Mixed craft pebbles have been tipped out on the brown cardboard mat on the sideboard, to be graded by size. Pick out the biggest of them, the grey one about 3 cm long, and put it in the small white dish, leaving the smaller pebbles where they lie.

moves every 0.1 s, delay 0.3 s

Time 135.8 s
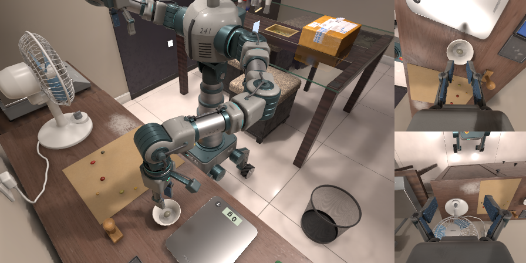C544 R430588479500600500568500427096e391570539 L475641337500600500452500412028e540594384

hold
hold
hold
hold
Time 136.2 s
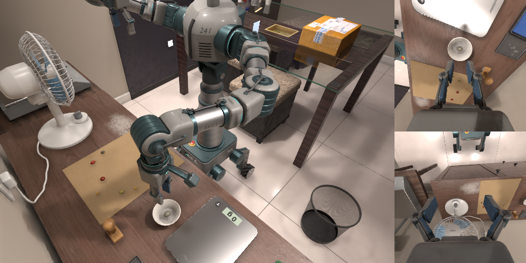C544 R429588479500600500568500427096e391570539 L475639337500600500452500412028e540593384

hold
hold
L501498502
hold
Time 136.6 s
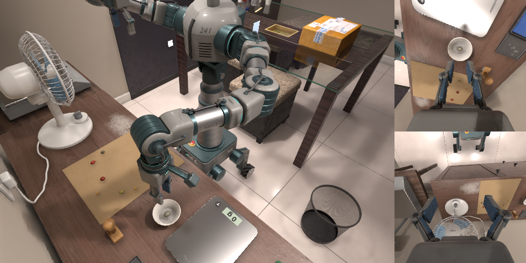C544 R430588479500600500568500427096e391570539 L475639337500600500452500412028e540593384

hold
L500498502
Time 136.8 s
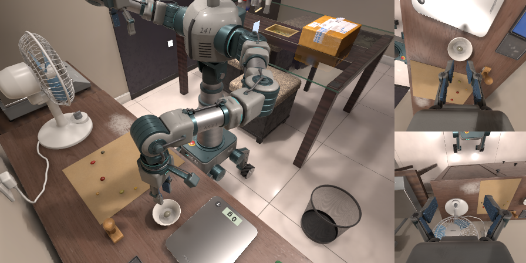C544 R430588479500600500568500427096e391570539 L475639337500600500452500412028e540593384

done
